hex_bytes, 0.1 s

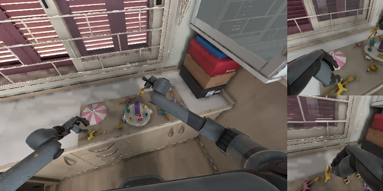R 17 563 535, -51 83 21, 36 -1 93, 0, tips 17 40 123, 24 54 124, 6 50 124, -13 40 63. L -331 637 282, 45 88 11, 23 0 -97, 22, tips 16 -28 124, 25 -66 124, 6 -66 125, -13 -40 67. Base. Camera 731, 0 78 63, 100 0 0

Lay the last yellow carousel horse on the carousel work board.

83681F86178584B8B0FFF8008008008008008008008008008008008008B17CD7E07F17E382DC30800800800800800800800800800800800800800800800
